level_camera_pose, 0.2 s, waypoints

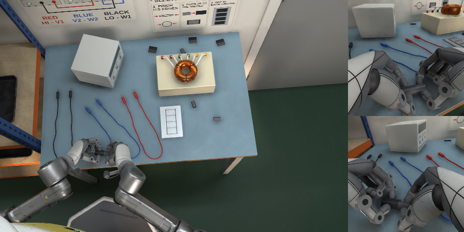R -304 1376 270, -64 77 8, 11 -1 99, 4, tips 17 36 122, 19 64 124, 7 49 67, -11 46 60. L -335 1371 273, 56 83 -2, -3 0 -100, 6, tips 17 -34 123, 19 -66 124, 7 -47 79, -11 -44 70. Base. Camera 1382, -2 95 30, 100 2 0
R424844318436577508511499599004t500500500i500500500m500500500r500500500 L416843318556583498497500400006t500500500i500500500m500500500r500500500 B500500500

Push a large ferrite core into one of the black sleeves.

R423844318436577508511500599000t499508498i501492496r500499500 L416843318555583498497500400004t500498500i500502499m500500499
